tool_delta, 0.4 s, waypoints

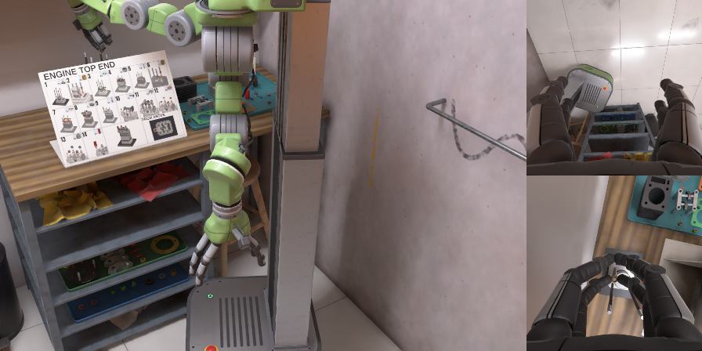R -556 744 2001, 28 91 29, 71 0 -70, 0, tips 18 -5 146, 18 7 146, -18 12 147, -18 -12 147. L -57 857 963, 0 100 0, -89 0 -45, 126, tips 18 74 147, 18 -74 147, -18 -74 147, -18 74 147. Base. Camera 1782, 1 54 84, 100 -2 0

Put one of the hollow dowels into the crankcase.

R483500548500448500500t500504499i500495498m500493497r500506498 L500500500500500500500 B500500500
